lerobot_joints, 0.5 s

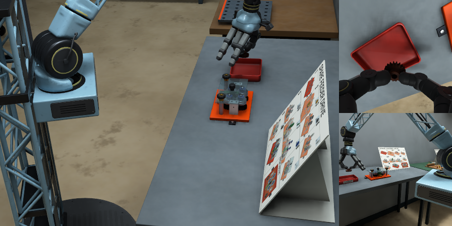R joints -24 39 -17 90 21 59 141, 750 184 104, -9 11 -99, -80 -60 1, 13, tips 0 -21 159, 30 113 167, 0 16 160, -30 113 167. Torso joints 471. Camera 207 -1664 949, 11 86 -50, 99 -15 -5
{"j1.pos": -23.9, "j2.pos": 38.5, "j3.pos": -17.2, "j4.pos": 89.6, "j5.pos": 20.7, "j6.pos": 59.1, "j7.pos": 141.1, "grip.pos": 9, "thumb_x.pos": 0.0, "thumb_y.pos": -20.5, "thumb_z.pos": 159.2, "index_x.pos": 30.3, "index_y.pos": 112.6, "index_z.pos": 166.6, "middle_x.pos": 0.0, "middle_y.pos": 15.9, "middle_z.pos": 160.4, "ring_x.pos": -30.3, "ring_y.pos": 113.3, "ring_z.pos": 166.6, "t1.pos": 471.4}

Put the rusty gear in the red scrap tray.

{"j1.pos": -24.2, "j2.pos": 41.8, "j3.pos": -16.4, "j4.pos": 87.4, "j5.pos": 21.6, "j6.pos": 57.7, "j7.pos": 141.2, "grip.pos": 0, "thumb_x.pos": 0.0, "thumb_y.pos": 0.5, "thumb_z.pos": 144.9, "index_x.pos": 30.3, "index_y.pos": 105.8, "index_z.pos": 170.7, "middle_x.pos": 0.0, "middle_y.pos": -13.7, "middle_z.pos": 139.9, "ring_x.pos": -30.3, "ring_y.pos": 111.6, "ring_z.pos": 167.1, "t1.pos": 471.4}
